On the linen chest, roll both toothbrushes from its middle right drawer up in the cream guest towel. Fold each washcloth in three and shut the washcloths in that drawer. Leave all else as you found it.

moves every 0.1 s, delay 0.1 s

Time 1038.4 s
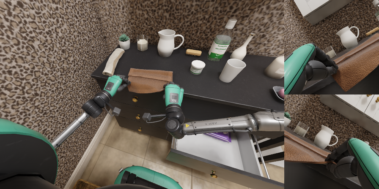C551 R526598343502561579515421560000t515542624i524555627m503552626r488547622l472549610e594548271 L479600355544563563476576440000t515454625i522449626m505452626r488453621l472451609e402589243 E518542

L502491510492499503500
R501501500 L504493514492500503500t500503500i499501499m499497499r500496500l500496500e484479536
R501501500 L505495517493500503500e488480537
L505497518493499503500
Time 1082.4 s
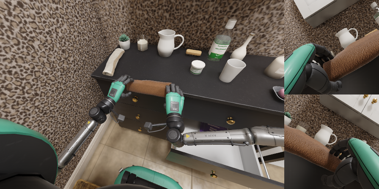C551 R527604339503556583514417555059t515511625i521585625m504586625r488583622l473585609e596558266 L482607353546555569479583448058t515488624i521416625m504413625r488418622l473418610e419598233 E518542

R499501500502500500500i500498500m500496500 Lt500503500i500501500m500503500r500498500l500497500
Ri500498500 L500501500i500502500m500504500r500498500
Lm500505500
Rm499497500
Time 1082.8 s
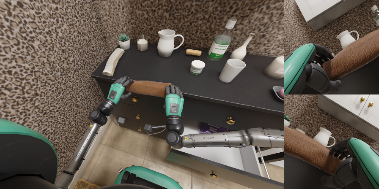C551 R527604338503552585513415551058t515511625i521583625m504584625r488583622l472585609e595559266 L482607353547552571480585451058t515488624i521416625m504414625r487417622l472415609e429601228 E518542

Rm499497500 Lm500505500
Rm500496500
Li500503501m500505500
Rt500501500i500497501r500498500l500499500 Lt500499500m500503500r500502500l500501500
R501501501503500499500t500502500i500498500m500498500r500494500l500495500 L500502501502500499500t500498500i500502500m500502500r500505500l500505500
R501501503507500498500t500508499i500495499m500497499l500495500 L501502503506500498500t501490499i500505499m500503499r500505500e527505497
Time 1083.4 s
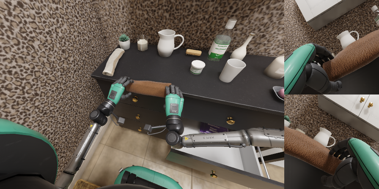C551 R527604338503552586513415551057t515511625i521582626m504583626r488582622l473584609e595559266 L482607353548551571480585452058t515489624i521417626m504415626r487417622l472415609e429601228 E518542

R501500504508500498500t500503500i500497500m500496500r500497500l500498500 L501500504507499497500t500497500i500502500m500505500r500503500l500502500
R501498504506500498500t500504500i500495500m500493500r500496500l500496500 L501498504505499498500t500496500i500506500m500507500r500505500l500504500e514503502
R501496503499500500500t500504500i500495500m500495500r500495500l500495500 L500495504498500501500t500497500m500511500r500505500l500504500e477498507
R501493502491500502500t500506500i500495500m500494500r500495500 L500492503491500504500i500506500m500507500r500505500l500505500e437489517
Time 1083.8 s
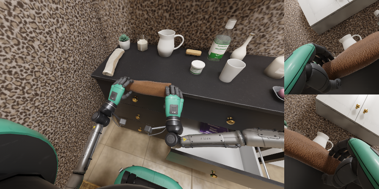C551 R527604340504543590510410543047t515516624i521578625m504579626r488576622l473579609e593561267 L482606354548544576484589458048t515483624i521421626m504420626r487423622l472421609e439603227 E518542

R500492502486501504500t500504500i500495500m500495500r500495500l500495500 L500491502487500505500t500497500i500505500m500506500r500505500l500504500
R500494501486501504500t500504500i500495500m500495500r500496500l500496500 L501492501487500504500t500497500i500505500m500506500r500505500l500504500
R500494502486500504500t500504500i500495500m500494500r500495500l500495500e509485499 L502492501487500504500i500506500r500505500l500504500e423452553
R501494502485500504500t500504500i500495500m500494500l500496500 L502493502486500505500t500497500i500506500m500506499r500505500l500505500e438446557
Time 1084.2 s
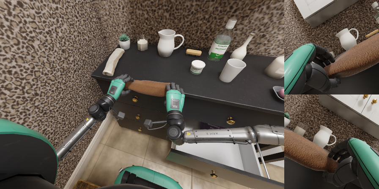C551 R527601340502559581515420558037t515521624i521572625m504574626r488570622l473573609e597557266 L483604354545560566478580444037t516479624i521427626m504427626r487429622l472426609e409594239 E518542

R501494501490500502500t500509498i500495499m500497499r500497500l500496500 L501494501490500505500t500491499i500506499m500504499r500504500l500505500e464461539
R500495500499500500500t501519495i500490498m500494498r500497500l500496500 L499495500500500501500t501481495i500510497m500506498r500504500l500505500e496495504
R500496500508500498500t501515496i500492498m500496498l500498500 L500495499509500497500t501485496i500507498m500504499r500502500l500502500
R500498498513500497500t500502500i500499500m500499500r500502500l500502500 L499497498513500495500t500497500i499500500m500500499r500498500l500498500
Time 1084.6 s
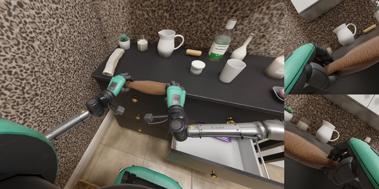C551 R527599340501566575516426565017t516535622i521565624m504568624r488566622l473567609e599552266 L483602355543566561476574438017t516467622i521436624m504433624r487434622l472432609e394581253 E518542

R499499497514500496500t499489503i500505501m500503501r500505500l500505500 L498499497514500495500t499510503i500494502m500496501r500495500l500495500
R498500496514499496500t499486503i500507501m500504501r500506500l500506500 L498503496513500495500t499513503i500493501m500495501r500494500l500495500
R498501496514499497500t499494502i500501501m500499501r500498500l500498500e491509503 L498505495512500496500t499505502i500499501m500500501r500502500l500502500e587530460
R499502496510500498500t500501500i500499500m500499500r500494500l500494500e492507503 L499506495509500497500t500499500i500501500m501500500r500506500l500506500e557514478
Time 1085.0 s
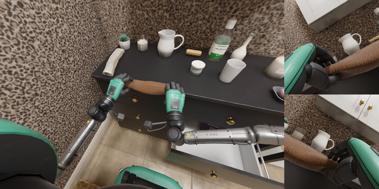C551 R527598339504550587511414549029t515526624i521569625m504570625r488571622l473572609e597556266 L482601354548550573482586453030t515475624i521430625m504430625r487429622l472428609e419598233 E518542

R498504497t501512498i500493499m500497499 L499505497t501488498i500507499m500503500e523504491
R498505497t502522493i499489497m500495498r500496500l500496500 L498505498t502478493i500511497m500505498r500504500e504500497
R499505497t503529488i499485495m500492497 L499505497t503471488i499515495m500508497e499499498
R500505497t502523490i499488496r500498500 L500505497i499513496m500507498r500502500l500502500
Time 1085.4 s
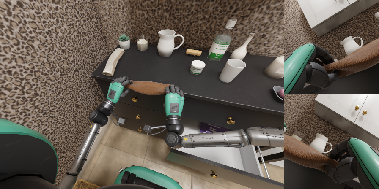C551 R526600338505544590511411544010t516539621i521562624m504566624r488564622l473565609e594559267 L482603353549544576483590459010t516461621i521438624m504434624r487436622l472434609e434602227 E518542

R500505498i500488496m500495499l500499500 L500504498t502482493
R500504499t502518492r500498500l500499500 L499504499m500505499
R499503499t502519492i500487496m500494499r500498500l500498500 L499503499t502482492i500513496m500506498r500502500l501502500e498499499
Rr500498500l500498500 Lt502482491i500515495m500507498r500503500l501503500e496499500
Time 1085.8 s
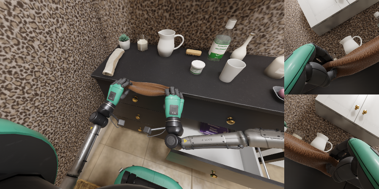C551 R526602337505544590511411543007t517541621i521562624m504564624r488562622l473564609e594560267 L482604352549544576483590459006t517457621i520437624m504436624r487438622l472436609e434601226 E518542

Rt502520491i499486495m500494498r500498500l500498500
Ri499485495m500493498r500498500l500498500 Lt502481491
Rl500498500 Lr500501500l500501500
L500500500i500516495
Rt502521491i499484495r500499500 Lm501507498r500501500
Rt502521490 Ll500501500
Rm501493498r500499500l500499500 Lt501480491r500501500
